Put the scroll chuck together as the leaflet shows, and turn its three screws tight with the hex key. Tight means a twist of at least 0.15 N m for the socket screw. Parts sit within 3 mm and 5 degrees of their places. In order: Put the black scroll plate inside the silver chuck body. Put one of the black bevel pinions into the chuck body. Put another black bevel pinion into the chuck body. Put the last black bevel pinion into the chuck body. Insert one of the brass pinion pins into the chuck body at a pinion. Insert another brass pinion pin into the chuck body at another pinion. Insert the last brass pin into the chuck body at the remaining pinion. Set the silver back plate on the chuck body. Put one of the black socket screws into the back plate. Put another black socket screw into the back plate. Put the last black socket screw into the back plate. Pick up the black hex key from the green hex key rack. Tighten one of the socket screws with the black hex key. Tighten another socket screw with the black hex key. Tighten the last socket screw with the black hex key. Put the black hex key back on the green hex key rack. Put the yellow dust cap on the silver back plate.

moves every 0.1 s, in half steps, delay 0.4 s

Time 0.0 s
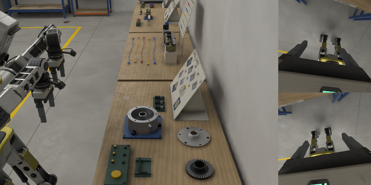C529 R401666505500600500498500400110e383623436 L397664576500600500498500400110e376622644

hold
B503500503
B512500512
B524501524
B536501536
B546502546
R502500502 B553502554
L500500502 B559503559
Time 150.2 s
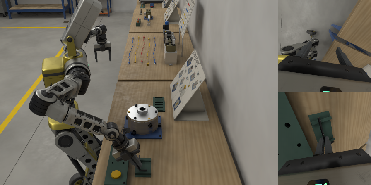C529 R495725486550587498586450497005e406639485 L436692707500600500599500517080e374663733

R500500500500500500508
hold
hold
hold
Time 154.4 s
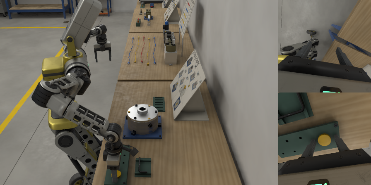C529 R471723473500600500494500400063e410631486 L436692707500600500599500517080e374662733

R500498500500500500490
R500494500500500500490
R500490500
R500482500e488504502
R502472502e486500504
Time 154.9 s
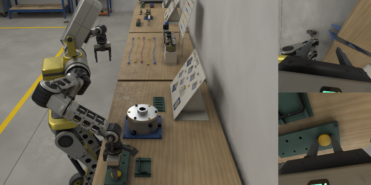C529 R471723473500600500494500400040e410632486 L436692707500600500599500517080e374662733

R506462513
R510456531
R518460558
R525470581
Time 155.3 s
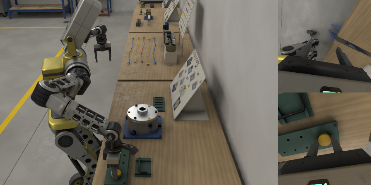C529 R471721473500600500494500400040e409632486 L436692707500600500599500517080e374662733

R531478593
R531482595
R531482595
R531480595
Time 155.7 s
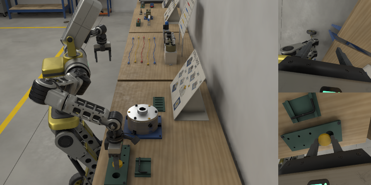C529 R473712480500600499494499400040e407629488 L436692707500600500599500517080e374663733

R531480595
R531482595
R531482595
R531480595e587570484
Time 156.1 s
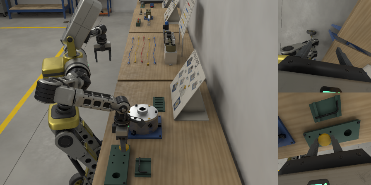C529 R480707501500600499494499400040e413629486 L436692707500600500599500517080e374663733

R533480594
R533482594
R531482595
R531482595e631606559
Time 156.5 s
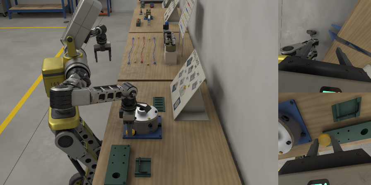C529 R486703522500600499494499400040e427636483 L436692707500600500599500517080e374663733

R531482595e618562569
R531480591e602522571
R522484574e572498555
R515490552e545490536
